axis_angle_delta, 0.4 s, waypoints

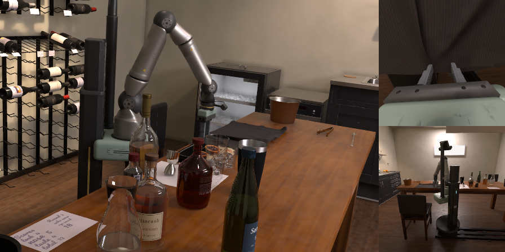R 391 44 778, 0 0 -100, -52 -86 0, 45. Base. Camera 69 -2072 1331, 11 97 -24, 99 -10 8

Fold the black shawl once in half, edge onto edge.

position: -2.3 -3.9 0.0; rotation: -0.65 0.76 -0.08 0.1
base: 0.0 0.0 0.0
